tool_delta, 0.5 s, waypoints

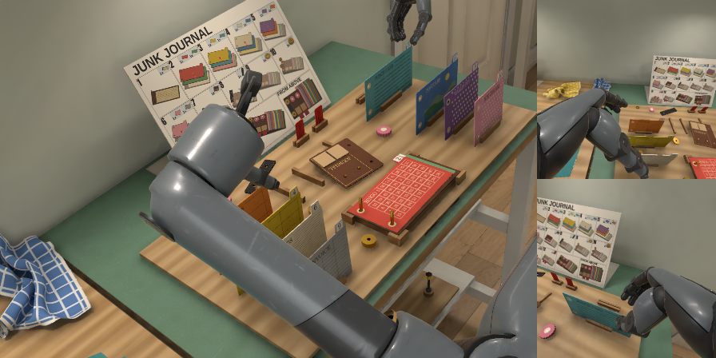R 216 631 1280, -31 88 -35, -74 1 67, 29, tips 16 24 123, 26 69 125, 6 70 125, -15 70 121. L -122 494 649, 34 79 51, 90 -12 -41, 96, tips 17 13 122, 29 -106 123, 6 -107 125, -18 -107 121. Base. Camera 1581, -9 61 79, 99 14 0

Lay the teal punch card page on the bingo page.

R493500540500500500492t501503500i500498500m500497499r500498500 L501499501
